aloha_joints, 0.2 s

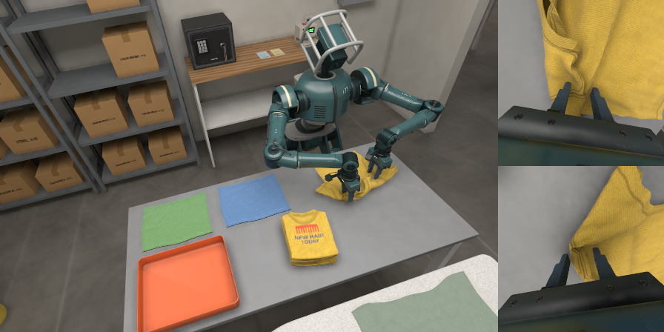R joints 78 29 -84 96 -98 85 -24, 466 -77 831, 0 11 -99, -100 2 0, 44. L joints 77 39 -87 115 -100 84 -11, 389 101 830, 0 -10 -99, -100 -5 0, 38. Torso joints 320. Base. Camera 1179 -643 1818, -72 14 -68, 27 96 -9
[1.352, 0.681, -1.517, 2.016, -1.741, 1.469, -0.187, 0.34, 1.353, 0.513, -1.466, 1.668, -1.717, 1.488, -0.412, 0.40, 0.320, 0.000, 0.000, 0.000]

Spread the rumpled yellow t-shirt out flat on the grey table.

[1.352, 0.681, -1.517, 2.016, -1.741, 1.469, -0.187, 0.29, 1.353, 0.513, -1.466, 1.668, -1.717, 1.488, -0.412, 0.03, 0.320, 0.000, 0.000, 0.000]
